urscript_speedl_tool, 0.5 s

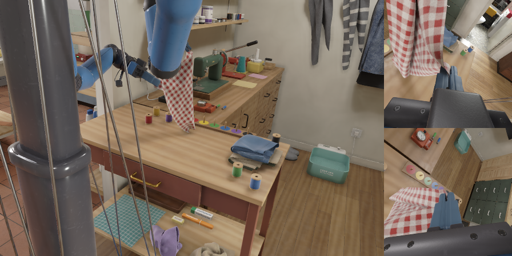R -7 203 1248, 58 70 41, 70 -69 19, 2. L -120 335 1156, 88 41 -24, -15 -25 -96, 6. Base. Camera 1419, 3 42 91, 100 -7 0

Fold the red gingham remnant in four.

speedl(in_tool([0.023, -0.011, 0.010, 0.20, 0.12, 0.15]), a=5) # right
rq_move(255) # right
speedl(in_tool([0.036, 0.038, -0.080, 0.32, -0.06, -0.29]), a=5) # left
rq_move(254) # left
set_base([0.000, 0.000, 0.000])
